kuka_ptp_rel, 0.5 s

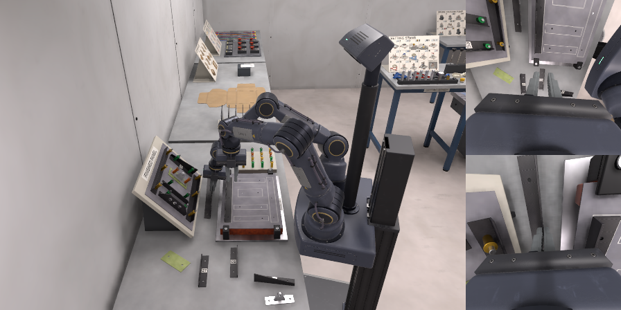R joints -18 63 -18 77 -4 34 85, 600 -110 871, 17 5 -98, -94 -28 -18, 2. L joints -5 20 22 98 -27 74 -39, 422 126 1133, 0 0 -100, -97 -26 0, 17. Torso joints 590. Base. Camera 78 1213 1966, 25 -80 -54, -96 -28 -3

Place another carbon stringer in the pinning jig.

R: PTP_REL {A1 -2.06, A2 -5.52, A3 -0.79, A4 2.64, A5 -0.13, A6 3.17, A7 -0.01}
R: GRIP(0.0)
